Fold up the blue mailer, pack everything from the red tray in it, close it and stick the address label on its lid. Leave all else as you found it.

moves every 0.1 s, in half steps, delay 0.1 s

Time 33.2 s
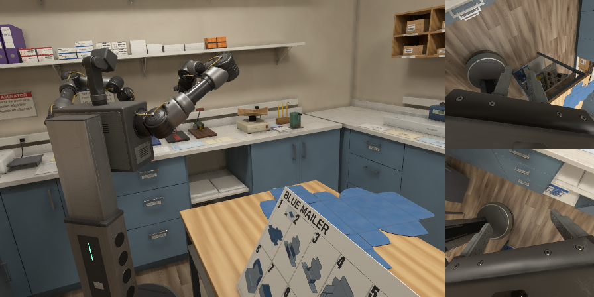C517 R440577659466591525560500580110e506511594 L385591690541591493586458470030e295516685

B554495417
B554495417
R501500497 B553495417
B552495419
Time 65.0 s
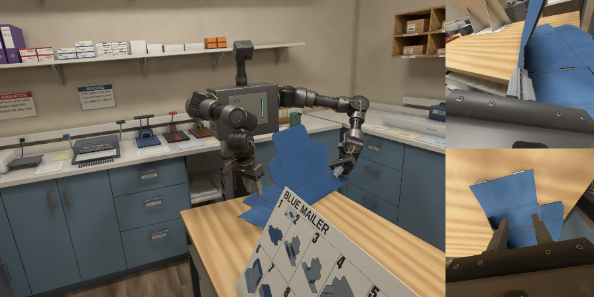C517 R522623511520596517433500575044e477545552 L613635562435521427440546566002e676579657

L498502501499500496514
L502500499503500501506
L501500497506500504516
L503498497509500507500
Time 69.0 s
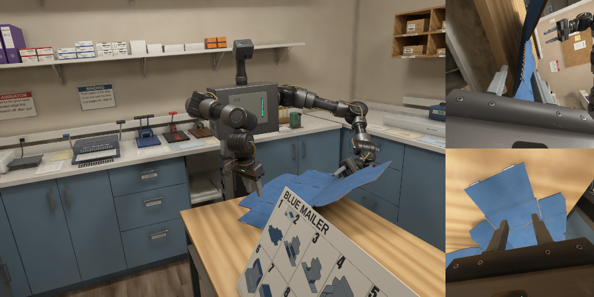C517 R522624510520596517433500575044e476544552 L617640561418519446457417536044e673586654

L498498501500500500500
hold
hold
L497498499497500497500
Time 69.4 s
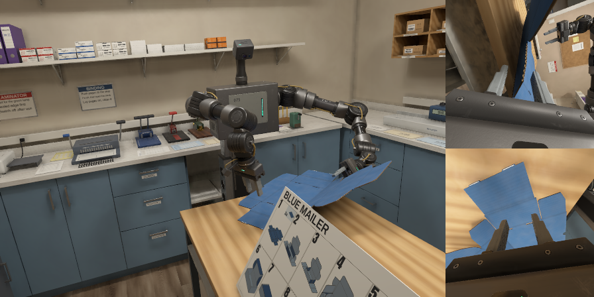C517 R522623511520596517433500575044e477544552 L616640561418519446458416535044e673587654

L496498500496500495460
L496498501496500495460
L498498501499500496460
hold
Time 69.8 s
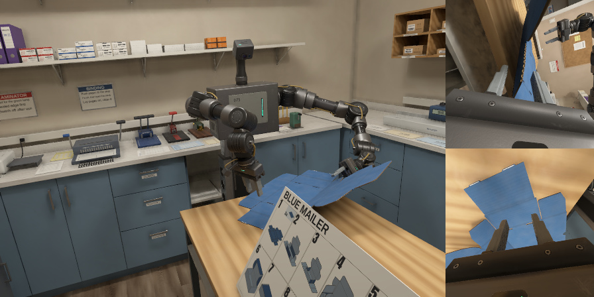C517 R522624511520596517433500575044e477544552 L616640561418520446456418536043e673586654

L500500500500500500471
hold
L500500500
hold
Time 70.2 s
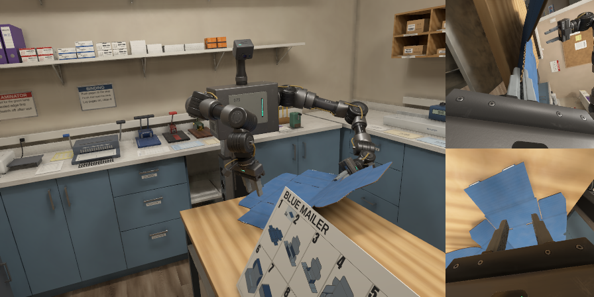C517 R522624511520596517433500575044e477544552 L616640561419520445455418536002e673586654

hold
hold
L498496501503496497500
L496494501507492491500
L495490504511486485500
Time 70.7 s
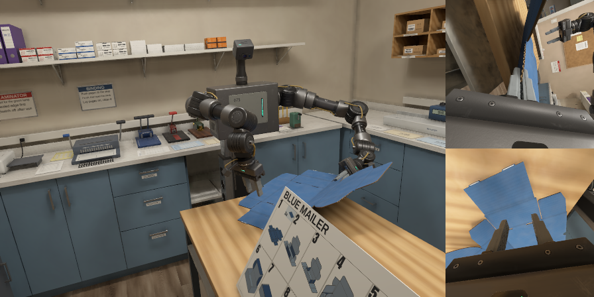C517 R522624510520596517433500575044e477544552 L616640560420522445454418535002e673585654

L493488505514482481500
L493486505518480480500
L493486505520480481500e513450506
L493488503522480480500
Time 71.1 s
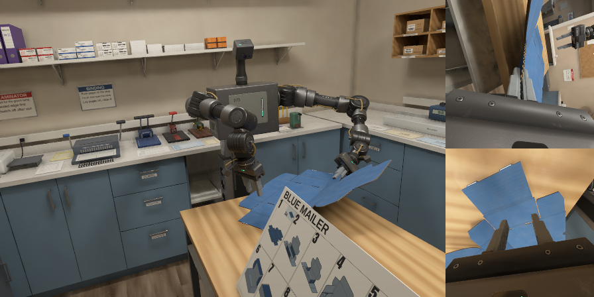C517 R522623511520596517433500575044e477544552 L614638561430537439441422520002e676578657

L492490501522480480500
L491490499523480482500
L489490500523480482500
L489490500521480483500
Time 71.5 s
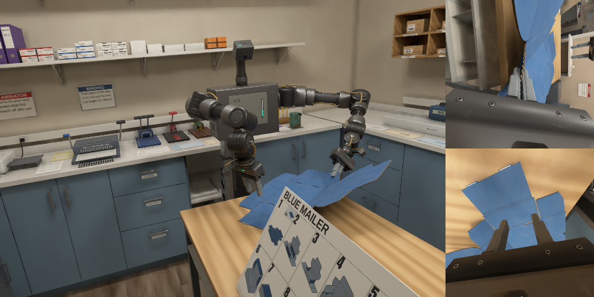C517 R522623511520596517433500575044e477545552 L613636561445554436430428500002e677570656

L489492500522480480500
L489492500522480480500
L488492498522480480500
L488492498523480482500
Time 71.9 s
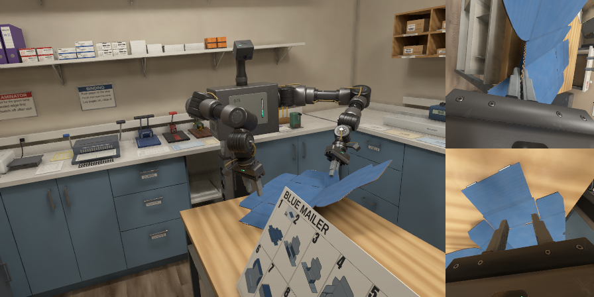C517 R522624511520596517433500575044e477545552 L611634561461569438424439480002e676563650

L488492496523480482500
L490494496523480482500
L490494496522480480500
L489494494522480480500
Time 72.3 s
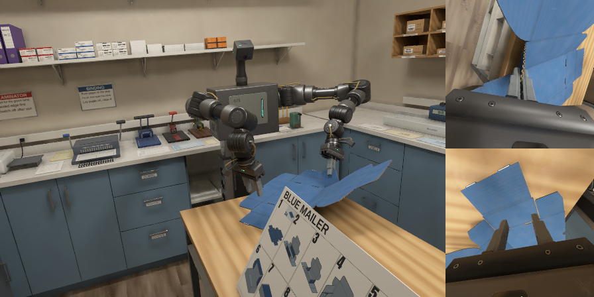C517 R522624511520596517433500575044e477545552 L609633561478581445422452461002e670555638

L487496494523480482500
L488496492525480481500
L488498492525480481500
L488498492523480482500
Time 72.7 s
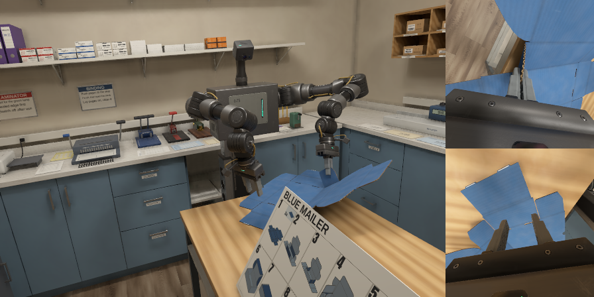C517 R522624511520596517433500575044e477545552 L607632559495590456423468444002e659546624

L489498494523478482500
L489496494522478480500
L490496491522480480500
L490500491522480480500e414482446
